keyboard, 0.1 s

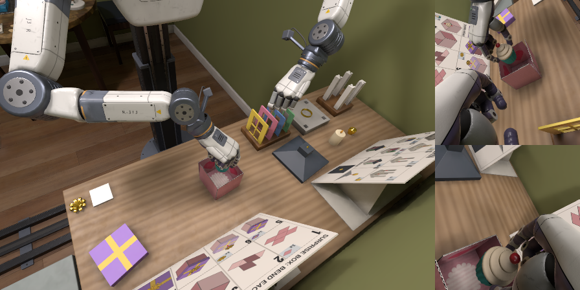R 60 550 349, 3 100 -3, 94 -4 -34, 30, tips 15 15 124, 15 75 126, 7 45 63, -10 42 56, -22 41 51. L 228 467 510, 0 100 0, 70 0 71, 15, tips 17 -25 106, 17 -68 108, 6 -44 74, -10 -40 66, -22 -39 60. Camera 687, 6 80 60, 100 -8 0

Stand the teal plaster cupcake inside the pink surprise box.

R> f8 s1 x15
